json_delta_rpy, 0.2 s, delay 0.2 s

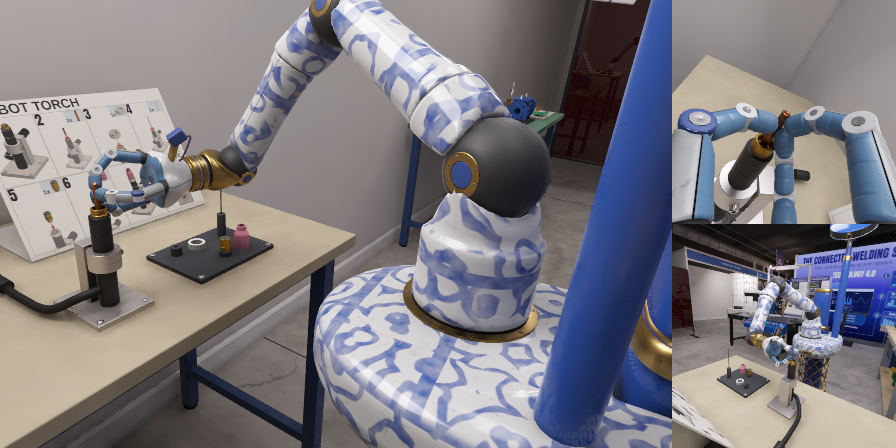R 594 101 195, 29 96 0, 96 -29 0, 5, tips 0 -15 132, 7 5 132, -7 4 132. Camera -16 543 450, 40 -83 -38, -88 -46 7

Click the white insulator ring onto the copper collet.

{"arm": {"position": {"x": 0.0, "y": 0.1, "z": 1.8}, "grip": 0.19}}
